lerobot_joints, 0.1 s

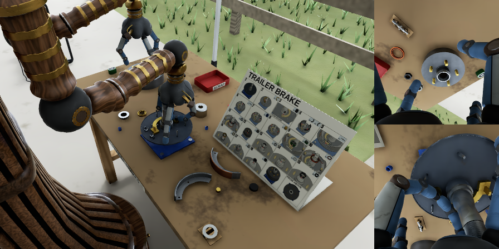R joints -21 -3 1 93 0 -91 -109, 487 -99 84, -1 -1 -100, -61 79 0, 9, tips 0 -14 162, 130 0 169, 0 15 162, -124 0 173. L joints 2 -1 -2 107 0 -106 1, 526 233 197, 0 0 -100, -100 1 0, 113, tips 0 66 179, 146 0 158, 0 -66 179, -144 0 159. Torso joints 675. Base. Camera 22 -794 797, 45 60 -66, 81 -59 0
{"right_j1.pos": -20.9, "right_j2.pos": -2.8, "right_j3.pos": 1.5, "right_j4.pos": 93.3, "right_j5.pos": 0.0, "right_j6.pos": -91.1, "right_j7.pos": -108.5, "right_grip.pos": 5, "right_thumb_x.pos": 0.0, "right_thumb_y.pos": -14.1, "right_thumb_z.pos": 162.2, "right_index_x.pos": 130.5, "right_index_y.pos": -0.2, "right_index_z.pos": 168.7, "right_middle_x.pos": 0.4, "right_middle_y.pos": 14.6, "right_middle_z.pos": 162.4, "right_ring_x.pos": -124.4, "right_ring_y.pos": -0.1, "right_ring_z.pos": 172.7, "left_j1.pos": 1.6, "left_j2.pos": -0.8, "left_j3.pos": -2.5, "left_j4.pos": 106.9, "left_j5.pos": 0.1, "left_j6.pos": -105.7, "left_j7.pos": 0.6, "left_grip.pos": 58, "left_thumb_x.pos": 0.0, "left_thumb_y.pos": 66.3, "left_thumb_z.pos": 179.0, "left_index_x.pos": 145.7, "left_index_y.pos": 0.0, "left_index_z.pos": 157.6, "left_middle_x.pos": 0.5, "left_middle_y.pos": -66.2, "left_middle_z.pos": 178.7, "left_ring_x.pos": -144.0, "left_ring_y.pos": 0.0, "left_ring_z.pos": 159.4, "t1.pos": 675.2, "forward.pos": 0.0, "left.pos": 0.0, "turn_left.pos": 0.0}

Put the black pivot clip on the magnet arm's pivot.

{"right_j1.pos": -20.9, "right_j2.pos": -2.8, "right_j3.pos": 1.4, "right_j4.pos": 93.0, "right_j5.pos": 0.0, "right_j6.pos": -90.9, "right_j7.pos": -108.5, "right_grip.pos": 0, "right_thumb_x.pos": 0.0, "right_thumb_y.pos": -10.3, "right_thumb_z.pos": 159.7, "right_index_x.pos": 130.5, "right_index_y.pos": -0.2, "right_index_z.pos": 168.7, "right_middle_x.pos": 0.5, "right_middle_y.pos": 8.7, "right_middle_z.pos": 158.5, "right_ring_x.pos": -124.8, "right_ring_y.pos": -0.1, "right_ring_z.pos": 172.5, "left_j1.pos": 1.6, "left_j2.pos": -0.8, "left_j3.pos": -2.5, "left_j4.pos": 106.9, "left_j5.pos": 0.1, "left_j6.pos": -105.7, "left_j7.pos": 0.6, "left_grip.pos": 58, "left_thumb_x.pos": 0.0, "left_thumb_y.pos": 66.0, "left_thumb_z.pos": 179.0, "left_index_x.pos": 145.4, "left_index_y.pos": 0.0, "left_index_z.pos": 157.6, "left_middle_x.pos": 0.4, "left_middle_y.pos": -65.8, "left_middle_z.pos": 178.8, "left_ring_x.pos": -146.5, "left_ring_y.pos": 0.0, "left_ring_z.pos": 157.0, "t1.pos": 675.2, "forward.pos": 0.0, "left.pos": -0.1, "turn_left.pos": 0.0}
